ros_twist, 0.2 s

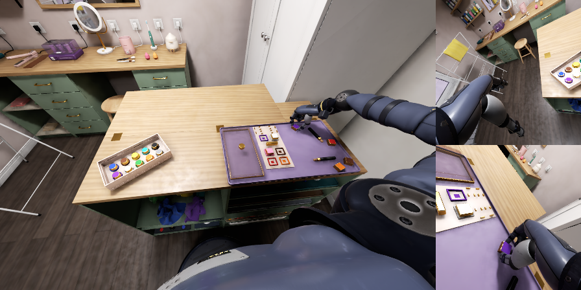R 464 -579 24, 0 0 -100, 96 28 0, 13, tips 15 27 124, 15 65 125, 7 44 71, -10 40 63, -21 39 57. L 381 421 309, 0 0 -100, -97 -26 0, 96, tips 15 12 123, 21 -106 124, 4 -106 125, -13 -107 122, -28 -104 102. Camera 120 -28 532, 58 -23 -78, -37 -93 0

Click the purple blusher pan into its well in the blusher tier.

right_twist: {linear: {x: 0.000, y: 0.000, z: 0.019}, angular: {x: 0.00, y: 0.00, z: 0.00}}
right_gripper: {position: 0.000}
right_thumb: {thumb_x: 0.000, thumb_y: 0.000, thumb_z: 0.000}
right_index: {index_x: 0.000, index_y: 0.000, index_z: 0.000}
right_middle: {middle_x: 0.000, middle_y: 0.000, middle_z: -0.006}
right_ring: {ring_x: 0.000, ring_y: 0.000, ring_z: -0.011}
right_little: {little_x: 0.000, little_y: 0.000, little_z: 0.000}
left_twist: {linear: {x: 0.000, y: 0.000, z: 0.000}, angular: {x: 0.00, y: 0.00, z: 0.00}}
left_gripper: {position: 0.096}
left_thumb: {thumb_x: 0.000, thumb_y: 0.000, thumb_z: 0.000}
left_index: {index_x: 0.000, index_y: 0.000, index_z: 0.000}
left_middle: {middle_x: 0.000, middle_y: 0.000, middle_z: 0.000}
left_ring: {ring_x: 0.000, ring_y: 0.000, ring_z: 0.000}
left_little: {little_x: 0.000, little_y: 0.000, little_z: 0.000}
